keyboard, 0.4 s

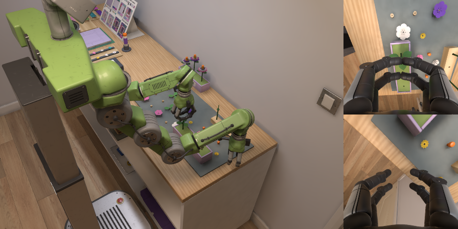R 284 1094 858, 0 100 0, 19 0 98, 40, tips 18 -28 147, 18 28 146, -18 28 147, -18 -28 146. L 60 1037 1065, 0 100 0, 89 0 46, 0, tips 18 8 131, 18 -5 131, -18 -6 131, -18 7 131. Base. Camera 1180, 0 69 72, 100 0 0

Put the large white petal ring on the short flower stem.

L> a18 r1 w43 e1 z4 thumb 0 3 1 index 0 -7 1 middle 0 -7 2 ring 0 6 2
